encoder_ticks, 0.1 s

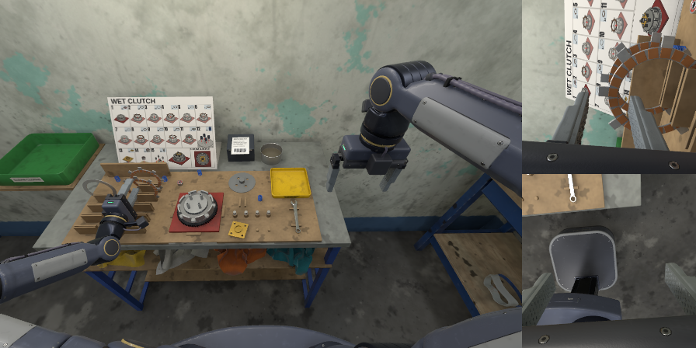R joints -1 5 15 93 -21 87 18, 389 -217 337, 0 0 -100, 0 -100 0, 110. L joints 73 56 43 108 -52 -49 -114, 571 421 133, 100 0 0, 0 0 -100, 39. Torso joints 588. Base. Camera 53 0 723, 70 -1 -72, -1 -100 0
2035,2110,2220,3111,1813,3042,2258,110,2882,2683,2539,3279,1458,1490,746,39,588,0,0,2048

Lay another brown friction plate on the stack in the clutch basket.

2035,2110,2220,3111,1813,3042,2258,110,2881,2681,2539,3277,1458,1495,749,39,588,0,0,2048
